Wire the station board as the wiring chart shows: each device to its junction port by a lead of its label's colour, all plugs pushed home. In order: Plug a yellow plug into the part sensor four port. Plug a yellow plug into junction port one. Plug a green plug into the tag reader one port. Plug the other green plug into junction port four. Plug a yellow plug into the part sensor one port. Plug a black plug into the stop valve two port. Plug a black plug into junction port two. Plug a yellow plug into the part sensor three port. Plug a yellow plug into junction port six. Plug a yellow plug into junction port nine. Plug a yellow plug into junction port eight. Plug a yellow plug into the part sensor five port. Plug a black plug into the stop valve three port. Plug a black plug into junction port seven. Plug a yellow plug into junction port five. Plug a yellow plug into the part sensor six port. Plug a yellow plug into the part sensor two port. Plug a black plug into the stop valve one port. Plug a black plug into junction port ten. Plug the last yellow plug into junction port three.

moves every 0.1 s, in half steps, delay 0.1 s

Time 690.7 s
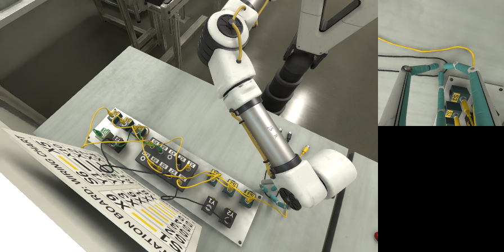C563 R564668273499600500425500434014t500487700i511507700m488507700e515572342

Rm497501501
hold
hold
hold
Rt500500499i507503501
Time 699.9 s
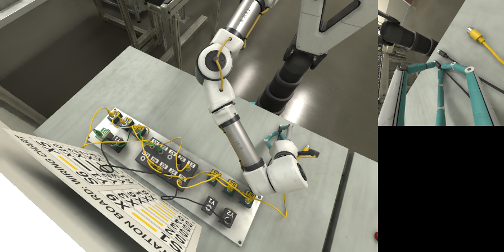C563 R584668328534562571473579445014t500478700i508503701m492504701e513598349

R495468491
R486440482487502507500e476450500
R480420478476502514500e459422506
R473406471466502519500
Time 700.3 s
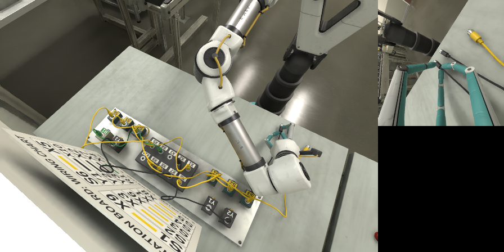C563 R582662326534565569471576442014t500478700i508503701m492505701e512596349

R471408471462502520500
R467414467462504522500
R464418462462504522500
R458422458462504522500
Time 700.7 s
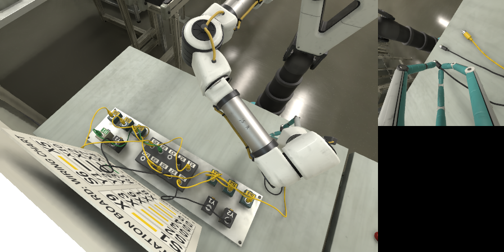C563 R576648319526582552462558428014t500478700i508503701m492505701e504580351

R454426455462502520500
R448432455462502522500
R444434454462502522500
R440438454462502522500e477430532
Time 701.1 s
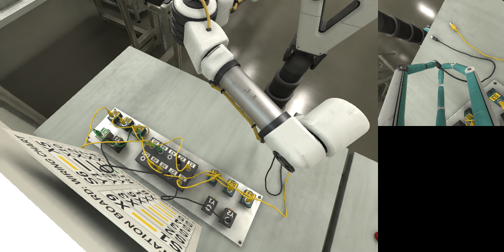C563 R567637310515594531455535418014t500478700i508503701m492505701e499566355

R440442456462502522500e476434536
R438446458462502522500
R438454460462502522500
R434452457462504522500
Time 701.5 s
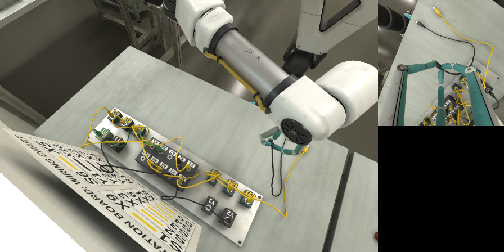C563 R555628301503600509451510413014t500478700i508503701m492505701e495555360

R434454455462504522500
R434460453462502522500
R433468451462502522500
R431476449462502522500
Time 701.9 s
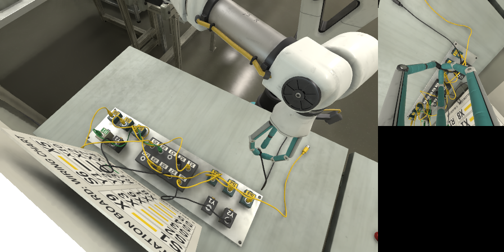C563 R543621292491599487450484415014t500478700i508503701m492505701e491548367

R429484451460504522500
R431494447460502522500
R434502441460502522500e483500526
R438512437461502524500
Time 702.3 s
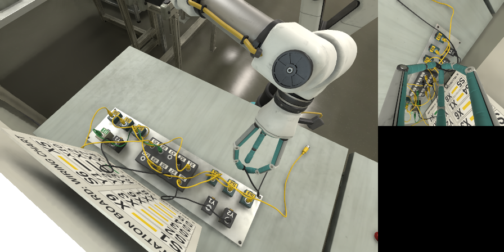C563 R530619281478591465452459423014t500478700i508503701m492506701e488546373

R442520434464502522500
R444534436472502515500
R446548438
R451568447
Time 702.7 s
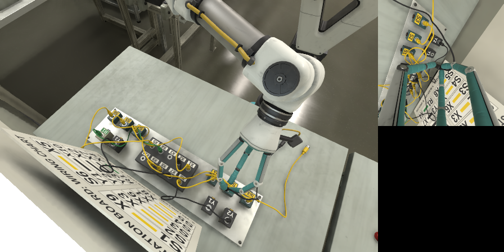C563 R519622269468580449457440433014t500478700i508502700m493507701e486548374

R462582458498500502500
R477582473
R487572485
R493552493
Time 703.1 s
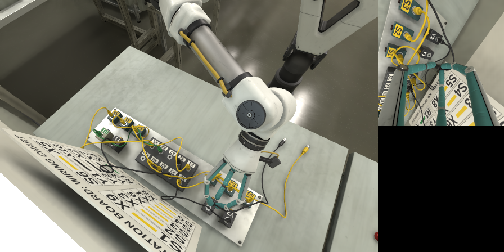C563 R512636262468579448457439434014t500478700i508502700m493507701e487555371

R498536496
R500520500
R500512500
hold
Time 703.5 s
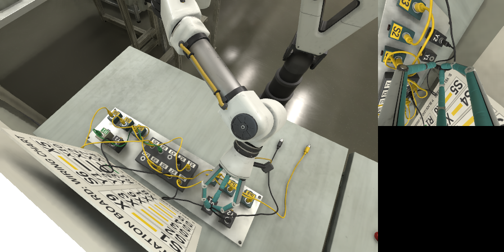C563 R511642261468579448457438434014t500478700i508502700m493507701e487559370

hold
hold
hold
hold
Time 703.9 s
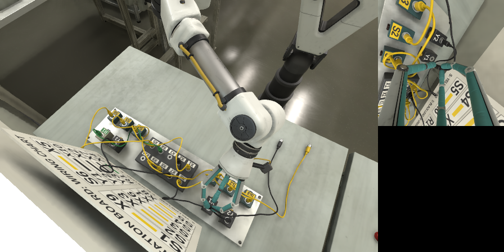C563 R510643261468579448457438434014t500478700i508502700m493507701e487560370

hold
hold
hold
hold
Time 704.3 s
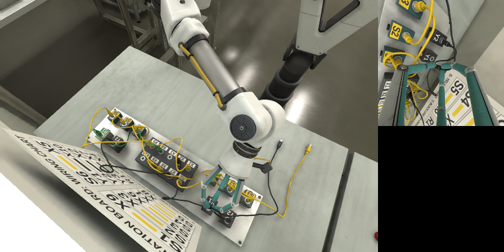C563 R510643261468579448457438434014t500478700i508502700m493507701e487560370

hold
hold
hold
R502496502498502496500
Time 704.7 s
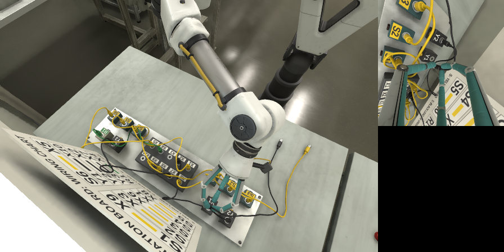C563 R510643261468579448457438434014t500478700i508502700m493507701e487560370

R500496502495506493500
R500496504491510485500
R500496504488514481500
R497496506486518476500
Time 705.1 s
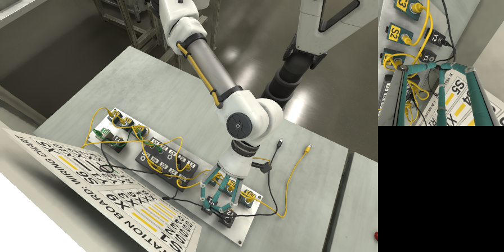C563 R510642261470579446451439438014t500478700i508502700m493507701e486560371

R497498506484518476500
R500498504485518474500
R502498502484518476500
R502500502486516478500
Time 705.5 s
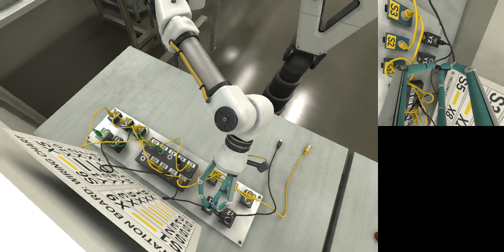C563 R510642261476578442435443450014t500478700i508502700m493507701e482564377

R502500502488514483500
R502500502491510487500
R502500502493506489500
hold
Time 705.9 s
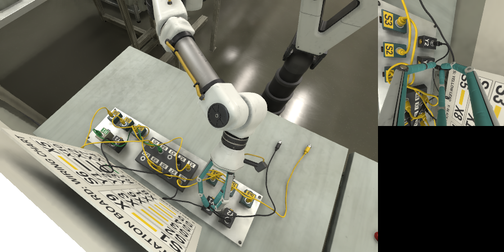C563 R510643261479576439427446458014t500478700i508502700m493507701e481566380

R502498500498502496500
hold
hold
hold
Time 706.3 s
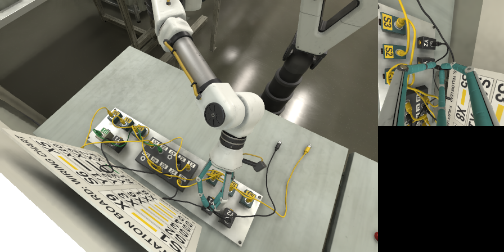C563 R510643261480576439425448459014t500478700i508502700m493507701e481567380

hold
Rt500495500i495503499
Ri493504498
Rt500495500
Rt500494500i491503497m508497497
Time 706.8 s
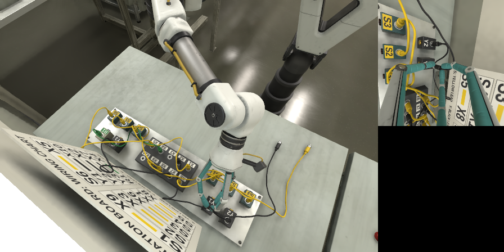C563 R510643261480576439425448459018t500474700i509503700m493508701e481567380

Rt500494500i489502497
Rt500494500i488501497
hold
hold
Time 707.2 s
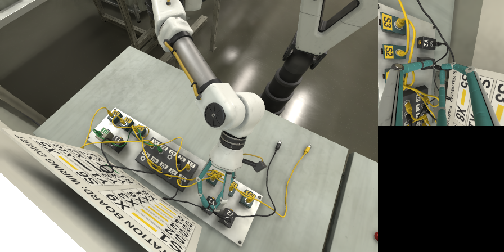C563 R510643261480576439425448459023t500466700i507503700m492509701e481567380

hold
hold
hold
hold
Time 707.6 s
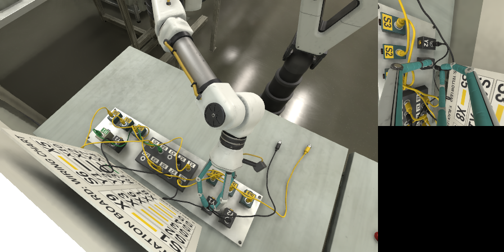C563 R510643261480576439425448459023t500465700i506502700m492509701e481567380

hold
R504498502498502500500t500497500i499502500
R508502503492506499500i498503500e500500502
R510504501490508499500i496503499e498504504
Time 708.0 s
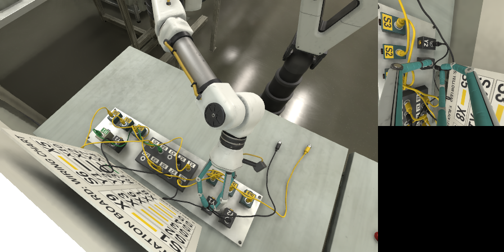C563 R510643261480576439425447460024t500465700i507502700m492509701e481567380

R510506501i492503498m506497497
R508508501i490502497m505498498
R504506500498500500500i489501497
R504506500
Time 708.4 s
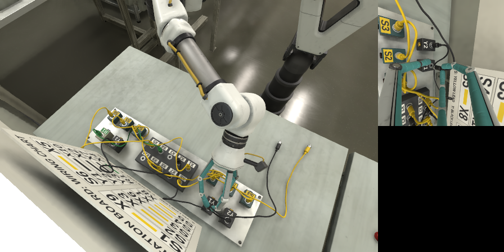C563 R511644261478574436424446464026t500463700i507503700m492510701e481568380

R504504502
R504504502
R502504500
R502502500
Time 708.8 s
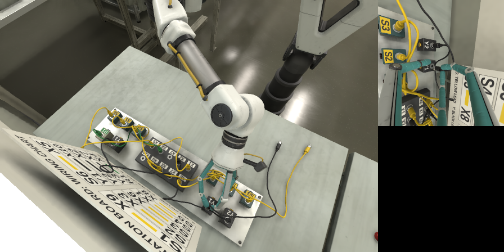C563 R511645261478573436423446465025t500463700i506503699m491510701e481568380

R502502500
R504504500
hold
R502506502
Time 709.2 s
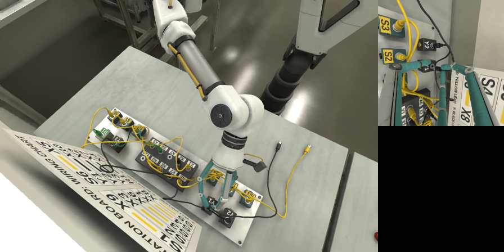C563 R511645261478573436423446465026t500463700i506503699m491511701e481568380

R502496502
hold
R502496500
hold
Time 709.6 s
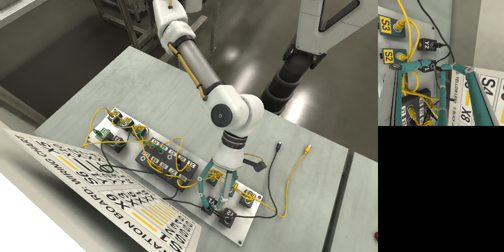C563 R511645261478573436424446465026t500463700i506503699m492511701e481568380

hold
hold
hold
R504494500
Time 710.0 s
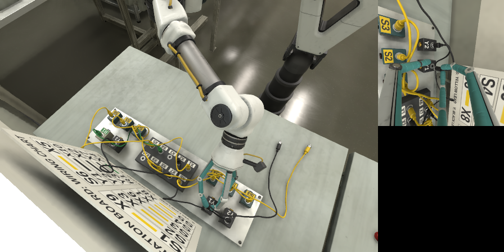C563 R511645261478573436423446465026t500463700i506503699m492511701e481568380

R506492501
R510492499
R512494497
hold
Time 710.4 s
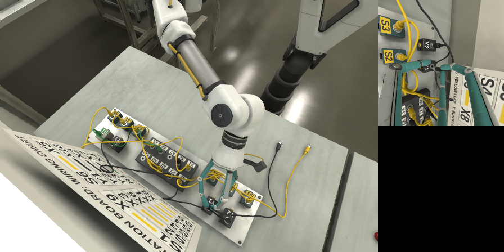C563 R511645261478573436423446464025t500463700i505502699m491511701e481568380

hold
hold
hold
hold
R504498500
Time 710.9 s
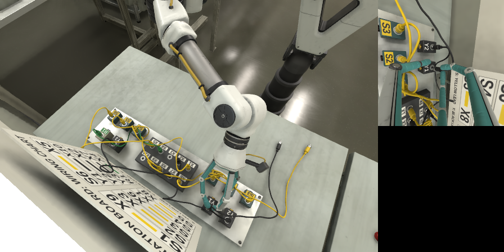C563 R512645261478573436423446464025t500463700i505502699m491511701e481568379

R506500497
hold
R506502497
R506502499
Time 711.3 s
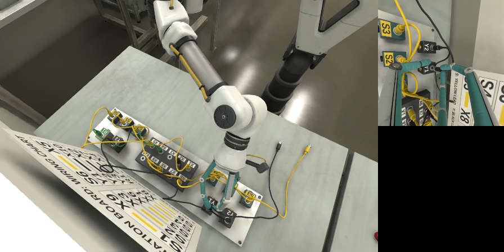C563 R512645260478573436423446464025t500463700i504502699m491511701e481568379

R504502500
R504502502
hold
R504504502
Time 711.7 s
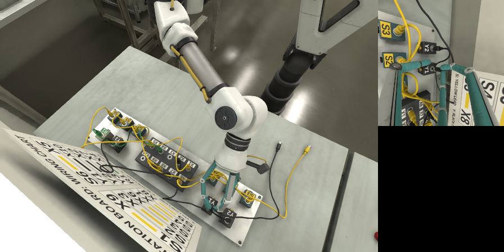C563 R513645260478573436423446465025t500463700i505502699m491512701e481569378

R502506500
R502498500
hold
hold
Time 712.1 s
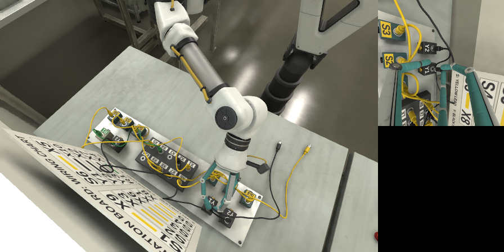C563 R513646260478573436424446465026t500463700i505502699m492513701e481569378

hold
hold
hold
R502496502500492500500
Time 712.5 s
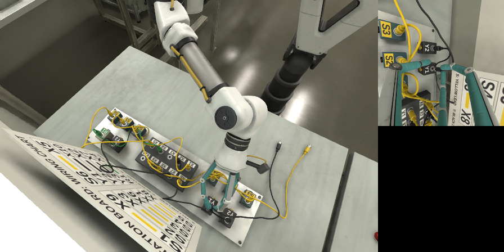C563 R513646260478573436423446464025t500463700i505502699m492512701e481569379

R500496504500482500500
R497496508500472500500
R495496508500468500500
R495496508500468500500
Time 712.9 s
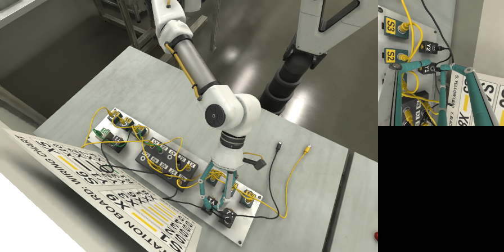C563 R512645261485574434428446456025t500463700i504502699m492512701e480569382

R497496506500472500500
R498496504500480500500
R500496502498488500500
R502498502498494500500
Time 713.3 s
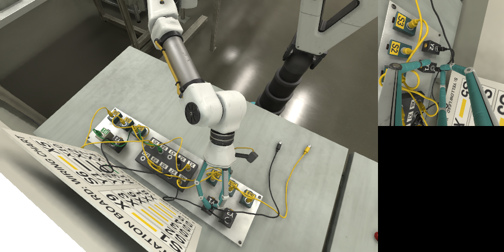C563 R512645261495574433435446446024t500463700i504501699m491511701e478569387

R504498502
hold
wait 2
R504498498
R506498499
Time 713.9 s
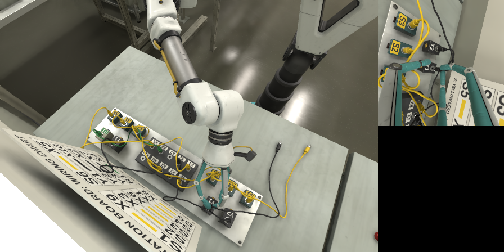C563 R512645261496573432436446445024t500463700i504501699m491511701e477569388

R506500497
R504500498
R502500500
R502502502
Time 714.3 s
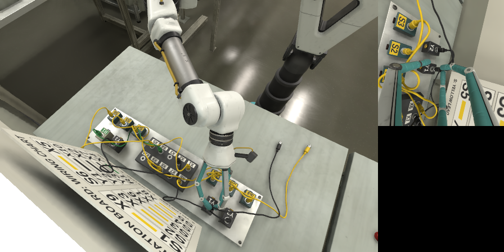C563 R513645261496573432436446445025t500463700i504501699m491511701e477569387

hold
R502504502
R502504500
R502506500
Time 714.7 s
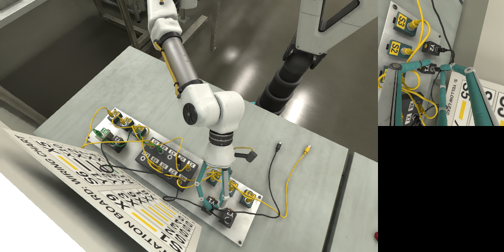C563 R513646261496573432436446445025t500463700i504502699m492512701e477569387

hold
hold
hold
hold
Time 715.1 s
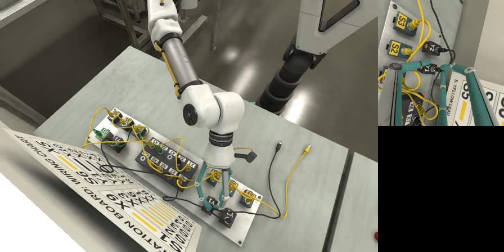C563 R513646261496573432436446445025t500463700i505502699m492512701e477570387

R500502504
R498502504
R495502506
R495504506
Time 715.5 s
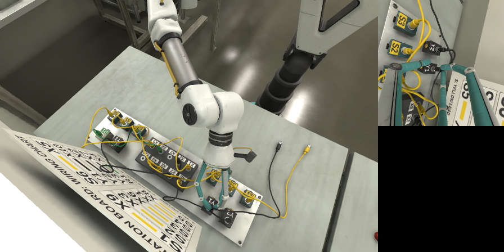C563 R512646261496573432436446445025t500463700i505502699m492512701e477570387

R495504506
R497504506
hold
R500500504
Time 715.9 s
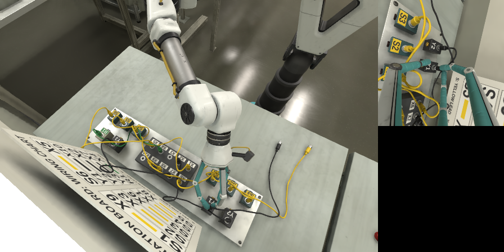C563 R511647262496573432436446445024t500463700i503501698m493513701e477570388

hold
hold
hold
hold
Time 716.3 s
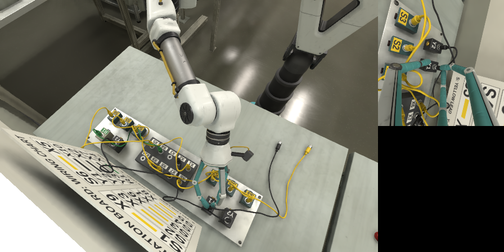C563 R511647262496573432436446445024t500463700i503501698m493512701e477570389

Ri503502499m497502500
Rm496503500
Rm495503500
Ri505503501m499501500
Ri506503501m501499500
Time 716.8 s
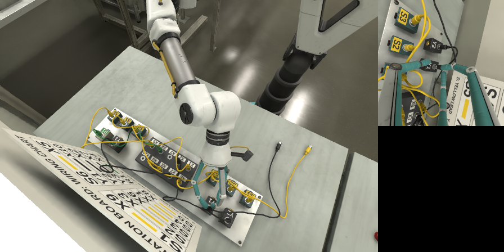C563 R511647262496573432436446445028t500463700i506503697m489515701e477570389

Rm502498500
Ri502501501
hold
hold
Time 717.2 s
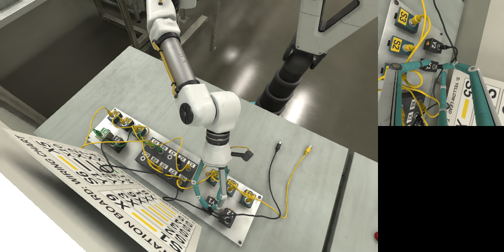C563 R511647262496573432436446445031t500463700i511505698m491513701e477570389

hold
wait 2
R506498503
R508498505
R510498505
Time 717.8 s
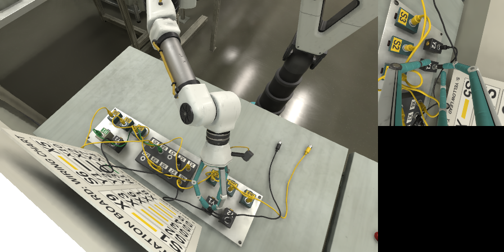C563 R511647262496573432436446445031t500463700i511505699m491513701e477570389

Ri501501500m499498500
Rm497496499
Ri502502501m497496499
hold
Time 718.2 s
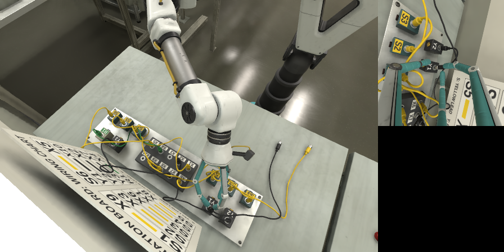C563 R512647262496573432436446445031t500463700i512506699m489510700e477570389

R502498500m498499500
R506498501
R510498501
R514498503
hold
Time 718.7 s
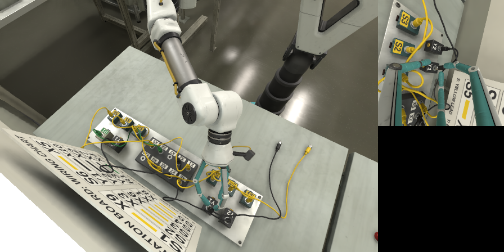C563 R512647262496573432436446445033t500463700i513507700m487508700e477570389

hold
hold
R502498500505490511500
R502496500508482521500
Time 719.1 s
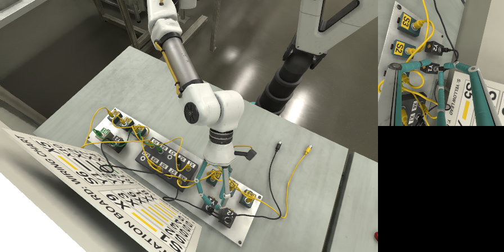C563 R513647263496573432436446445033t500463700i513507700m487508700e477570388

R502494498510478525500
R504494498510480525500
R502496498508484521500
R502496498508484521500
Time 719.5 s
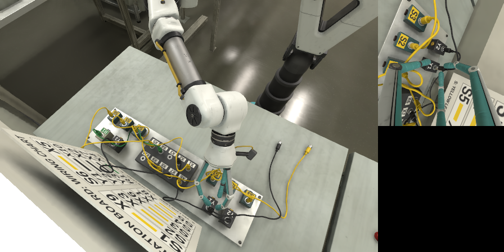C563 R513647262494576435451442436033t500463700i513507700m487508700e478567386

R502498500508484521500
R502496500508484521500
R502496500508484521500e508482485
R502494498508482521500e510480483
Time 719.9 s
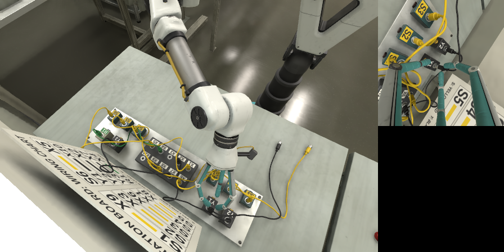C563 R512647262491578438464439429033t500463700i513507700m487508700e479565383

R500496498510478525500
R500494496511476529500
R502498498509478527500
R502498498508484521500
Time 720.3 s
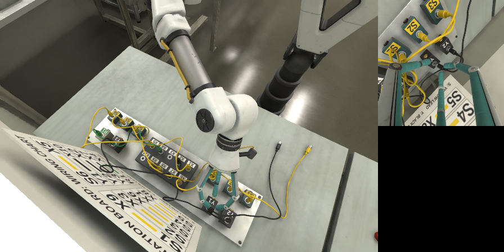C563 R512647262487580441482440422033t500463700i513507700m487508700e481561380

hold
hold
hold
hold
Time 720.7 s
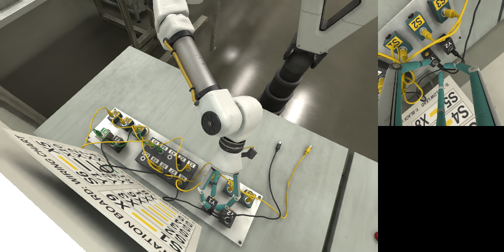C563 R512647262484580443490441420033t500463700i513507700m487508700e483560377

R502496496
R501496492
R501496488
R499496488
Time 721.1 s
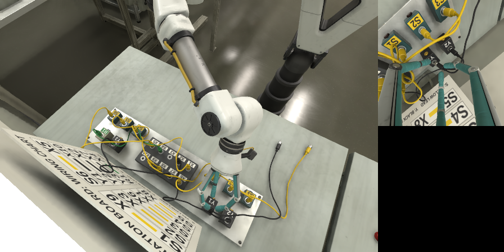C563 R512647261484580443490441420033t500463700i513507700m487508700e483560377

R501496490
R501496492
R503498494
R502498496
